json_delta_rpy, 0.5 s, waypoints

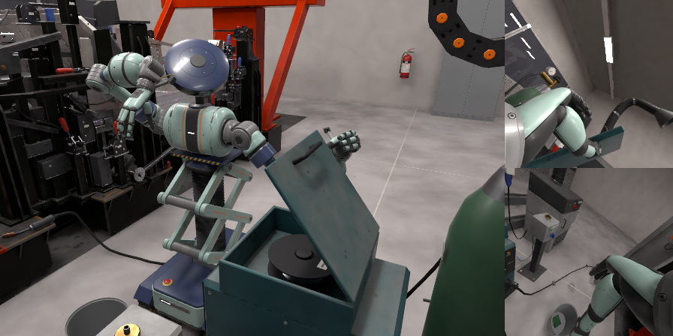R 450 47 1030, 0 0 -100, 100 0 0, 96, tips 15 -12 123, 21 106 124, 4 106 125, -13 107 122. L 343 669 1051, 95 -29 8, -20 -81 -55, 54, tips 14 -11 125, 21 -80 125, 4 -80 125, -12 -80 121. Camera 1276 902 1351, -82 -43 -37, -46 89 1

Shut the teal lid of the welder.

{"right": {"position": {"x": 0.1, "y": 0.6, "z": 0.6}}, "left": {"position": {"x": 3.6, "y": -74.8, "z": -81.8}, "rotation": {"roll": 19.9, "pitch": 6.8, "yaw": -2.7}, "grip": 0.41, "thumb": {"thumb_x": 0.8, "thumb_y": -5.5, "thumb_z": -0.5}, "index": {"index_x": 0.4, "index_y": 0.6, "index_z": 0.4}, "middle": {"middle_x": 0.0, "middle_y": -0.8, "middle_z": 0.1}, "ring": {"ring_x": 0.0, "ring_y": -0.2, "ring_z": 0.0}}}
